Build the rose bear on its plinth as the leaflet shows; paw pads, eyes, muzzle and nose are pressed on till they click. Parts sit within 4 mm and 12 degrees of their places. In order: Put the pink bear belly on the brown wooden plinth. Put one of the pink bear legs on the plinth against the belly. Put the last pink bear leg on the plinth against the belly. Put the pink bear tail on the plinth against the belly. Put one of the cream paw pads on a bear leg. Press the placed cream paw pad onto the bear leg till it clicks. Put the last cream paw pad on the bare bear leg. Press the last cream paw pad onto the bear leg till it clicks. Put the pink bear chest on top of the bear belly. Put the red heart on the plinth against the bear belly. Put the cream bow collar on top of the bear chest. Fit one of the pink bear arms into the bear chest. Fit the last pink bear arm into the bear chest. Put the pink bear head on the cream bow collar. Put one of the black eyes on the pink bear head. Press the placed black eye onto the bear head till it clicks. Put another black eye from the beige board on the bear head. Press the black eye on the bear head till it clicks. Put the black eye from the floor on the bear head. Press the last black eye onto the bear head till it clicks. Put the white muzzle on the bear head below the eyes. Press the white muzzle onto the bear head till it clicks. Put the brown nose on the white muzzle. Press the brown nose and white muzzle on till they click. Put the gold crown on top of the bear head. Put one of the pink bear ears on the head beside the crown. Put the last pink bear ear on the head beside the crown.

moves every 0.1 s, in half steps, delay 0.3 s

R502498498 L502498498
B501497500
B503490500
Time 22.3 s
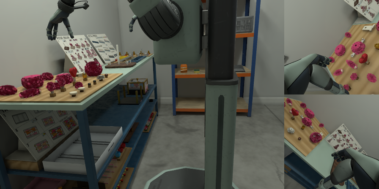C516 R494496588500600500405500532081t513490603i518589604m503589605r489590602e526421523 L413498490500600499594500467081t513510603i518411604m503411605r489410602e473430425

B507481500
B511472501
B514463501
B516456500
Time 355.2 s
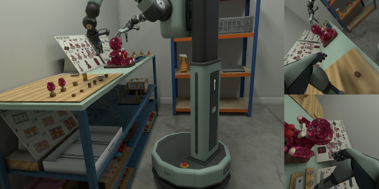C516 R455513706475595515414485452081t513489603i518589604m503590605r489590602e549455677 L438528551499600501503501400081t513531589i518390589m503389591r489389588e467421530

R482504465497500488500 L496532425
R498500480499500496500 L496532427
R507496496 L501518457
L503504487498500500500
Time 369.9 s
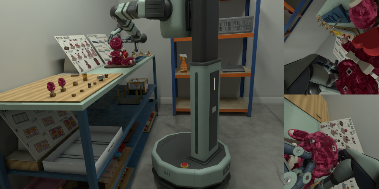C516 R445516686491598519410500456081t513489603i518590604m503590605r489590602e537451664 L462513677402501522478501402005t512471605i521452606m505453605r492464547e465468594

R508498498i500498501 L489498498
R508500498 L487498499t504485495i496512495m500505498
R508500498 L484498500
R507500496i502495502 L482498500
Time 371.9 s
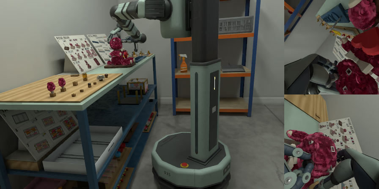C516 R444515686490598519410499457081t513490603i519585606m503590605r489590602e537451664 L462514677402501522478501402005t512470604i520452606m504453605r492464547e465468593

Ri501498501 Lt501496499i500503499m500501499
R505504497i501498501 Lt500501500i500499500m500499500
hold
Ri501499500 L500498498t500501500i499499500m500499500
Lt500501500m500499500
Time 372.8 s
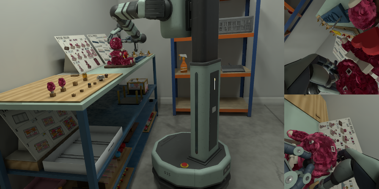C516 R445515686490598518410499457081t513489603i518587605m503590605r489590602e537451664 L462514677402501522478501402009t512472605i520449607m504451606r492464547e465468593

Ri501501500 Li501500499r500502505
L503498497i501502500m500501500r500501504
L509498496
L515500495t500500501r500500502
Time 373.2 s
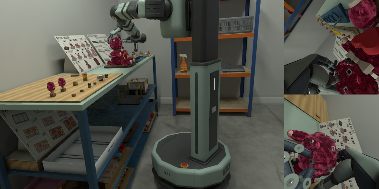C516 R445515686490598518410499457081t513489603i518588605m503590605r489590602e537451664 L462513677402501522478501402019t512476604i519444606m505445606r492465551e465468593

L518500496t500497500
L512498497t500496500
hold
Ri500499500
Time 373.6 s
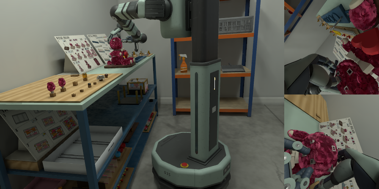C516 R445515686491598518410499457081t513489603i518589604m503590605r489590602e537451664 L463513676402501522478501402020t513479604i520446606m505446606r492466555e466468594

hold
hold
R500500498
R496502499i502501500 L503498497
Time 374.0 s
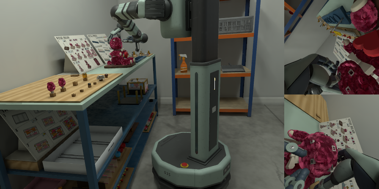C516 R445515686491598518410499457081t513489603i518589604m503590605r489590602e537451664 L464513676402501522478501402017t513475604i520446606m505446606r492466555e466468594

R492502500 L508498488
R492500500i502503499 L514498479502500498500
R496496499i500502499 L512498471503498493500
R498498498 L507496468504496489500
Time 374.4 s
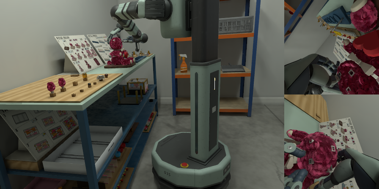C516 R444516686491598518410500456081t513489603i517586605m503590605r489590602e536453664 L464513676402501522478501402016t513475604i520446606m505446606r492466555e466468594

L502494463506496480500
L501496459507494474500
L499494459509494474500
L501494465509494474500
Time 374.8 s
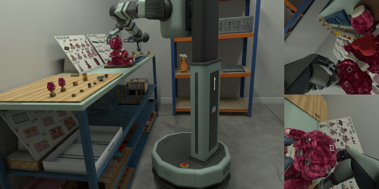C516 R442516687491598519410500456081t513489603i518587605m503590605r489590602e534456662 L467513671402505521479503402016t513475604i520446606m505446606r492466555e464467592

L504496472508494472500
L503500477508494472500
L502500481509494474500
L502498483507494474500
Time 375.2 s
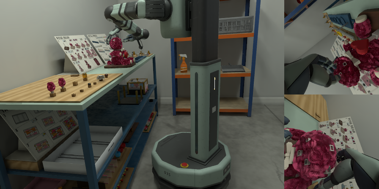C516 R442516686491598519410500456081t513489603i518586605m503590605r489590602e534456662 L467513662405524518485513402016t513475604i520446606m505446606r492466555e457470584

L502498483507494474500
L502500483509494474500
L502500483508494472500
L503500485508494472500
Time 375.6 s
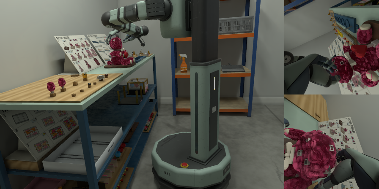C516 R442516687491598519410500456081t513489603i518586605m503590605r489590602e534456662 L467513658411543515493521402016t513475604i520446606m505446606r492466555e453480576

L502500483509494474500
L502498483509494476500e510564471
L501500485507494478500e515564474
L501500487504496483500e518554480
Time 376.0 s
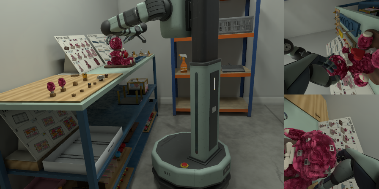C516 R442516686491598519410500456081t513489603i518586605m503590605r489590602e534456662 L468514655422561515503528404016t513475604i520446606m505446606r492466555e453492570

L502498491503498487500e517540486
L503500493504498491500e514530491
L503500495503498493500e511524494
L502500498501498496500e510518498
